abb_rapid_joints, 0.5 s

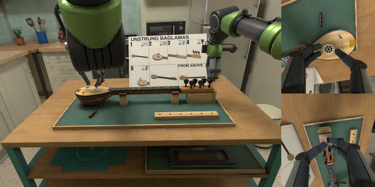R joints -16 16 83 -11 -64 -162, 610 -89 1012, -6 1 -100, -100 2 6, 7, tips 0 -12 144, 12 12 146, -12 12 145. L joints 14 20 77 -33 -74 -122, 599 410 1005, 0 0 -100, 35 94 0, 34, tips 0 26 145, 12 -25 146, -12 -25 147. Torso joints 828. Base. Camera -102 162 1289, 90 6 -44, 4 -100 -5
T_ROB_R: MoveAbsJ [-15.6,16.4,83.0,-10.7,-64.1,-161.6], vmax, fine, tool0;
T_ROB_R: g_MoveTo 6.9;
T_ROB_R: Set_thumb [0.0,-11.8,144.3];
T_ROB_R: Set_index [11.5,11.9,146.5];
T_ROB_R: Set_middle [-11.5,12.4,145.4];
T_ROB_L: MoveAbsJ [14.0,19.6,76.8,-33.4,-73.7,-121.7], vmax, fine, tool0;
T_ROB_L: g_MoveTo 34.0;
T_ROB_L: Set_thumb [0.0,26.1,145.4];
T_ROB_L: Set_index [11.5,-25.0,146.4];
T_ROB_L: Set_middle [-11.5,-24.9,146.6];
Set_torso [828.5];
Set_base [0.0,0.0,0.0];

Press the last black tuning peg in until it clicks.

T_ROB_R: MoveAbsJ [-15.8,14.6,86.9,-10.9,-63.1,-162.7], vmax, fine, tool0;
T_ROB_R: g_MoveTo 11.4;
T_ROB_R: Set_thumb [0.0,-14.3,145.2];
T_ROB_R: Set_index [11.5,13.4,146.5];
T_ROB_R: Set_middle [-11.5,13.4,146.4];
T_ROB_L: MoveAbsJ [14.0,19.6,76.6,-33.4,-73.7,-121.7], vmax, fine, tool0;
T_ROB_L: g_MoveTo 33.8;
T_ROB_L: Set_thumb [0.0,26.2,145.4];
T_ROB_L: Set_index [11.5,-25.1,146.4];
T_ROB_L: Set_middle [-11.5,-25.1,146.5];
Set_base [0.1,0.1,0.0];
